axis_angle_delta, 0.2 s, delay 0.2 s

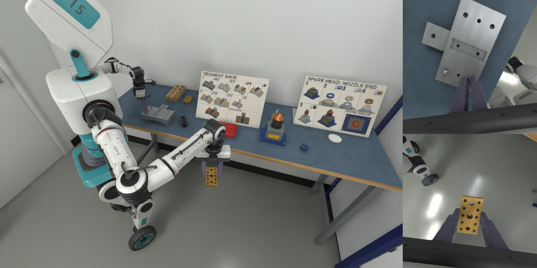R 327 -536 100, 0 0 -100, 77 -64 0, 50. L 333 137 64, 0 0 -100, -45 -90 0, 9. Base. Camera -8 -899 779, 45 59 -67, 79 -61 0

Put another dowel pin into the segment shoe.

right position: 0.0 0.0 0.2; gripper: 4.0
left position: 0.0 0.0 -0.4; gripper: 2.4
base: 0.0 0.0 0.0
